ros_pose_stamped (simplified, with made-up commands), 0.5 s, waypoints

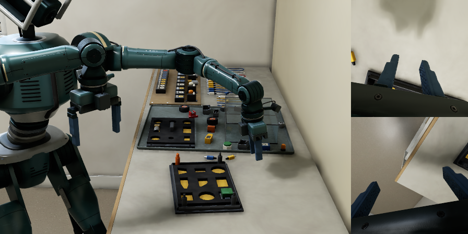R 465 -64 269, 0 0 -100, 0 100 0, 110. L 573 456 83, 6 14 -99, 85 -52 -2, 37. Base. Camera 1443 -708 772, -68 63 -37, 68 73 0
right_pose: {position: {x: 0.4652, y: -0.0642, z: 0.2685}, orientation: {x: 0.000, y: -1.000, z: 0.000, w: 0.000}}
right_gripper: {position: 0.1100}
left_pose: {position: {x: 0.5725, y: 0.4556, z: 0.0826}, orientation: {x: -0.870, y: -0.486, z: -0.061, w: 0.048}}
left_gripper: {position: 0.0370}
base: {forward: 0.0000, left: 0.0000, turn_left: 0.000}

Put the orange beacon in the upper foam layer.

right_pose: {position: {x: 0.4652, y: -0.0642, z: 0.2688}, orientation: {x: 0.000, y: -1.000, z: -0.001, w: 0.000}}
left_pose: {position: {x: 0.5311, y: 0.6437, z: 0.0815}, orientation: {x: -0.822, y: -0.545, z: -0.138, w: 0.095}}
base: {forward: -0.0001, left: 0.0000, turn_left: 0.000}
